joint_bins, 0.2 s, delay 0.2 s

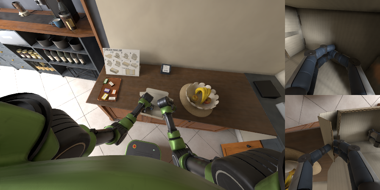R joints -22 -2 101 -43 -105 -68, 463 -159 96, 21 -2 -98, 7 100 -1, 0, tips 0 -11 141, 12 2 145, -12 4 146. L joints -25 9 76 -13 -85 -65, 495 -7 16, 7 -48 -88, 6 88 -47, 0, tips 0 -3 139, 12 -2 144, -12 0 144. Torso joints 764. Base. Camera 98 11 925, 50 9 -86, 18 -98 0

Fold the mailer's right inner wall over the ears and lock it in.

128 128 129 129 128 128 0 128 128 128 128 127 127 128 128 128 128 128 128 128 128 128 0 128 128 128 128 128 128 128 128 128 128 128 128 128
